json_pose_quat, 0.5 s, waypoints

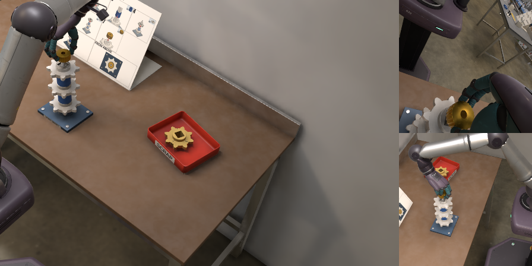R 507 138 262, 0 0 -100, -94 34 0, 36, tips 16 21 124, 24 72 125, 6 72 125, -10 43 56, -22 42 51. Camera -409 -765 1320, 63 28 -73, 54 -83 15
{"arm": {"position": [0.507, 0.138, 0.262], "rotation": [0.003, 0.575, -0.818, 0.000], "gripper": 0.036, "thumb": [0.016, 0.021, 0.124], "index": [0.024, 0.072, 0.125], "middle": [0.006, 0.072, 0.125], "ring": [-0.010, 0.043, 0.056], "little": [-0.022, 0.042, 0.051]}}

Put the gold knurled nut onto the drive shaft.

{"arm": {"position": [0.507, 0.138, 0.260], "rotation": [0.002, 0.574, -0.819, 0.000], "gripper": 0.021, "thumb": [0.018, 0.042, 0.118], "index": [0.023, 0.060, 0.123], "middle": [0.006, 0.061, 0.122]}}
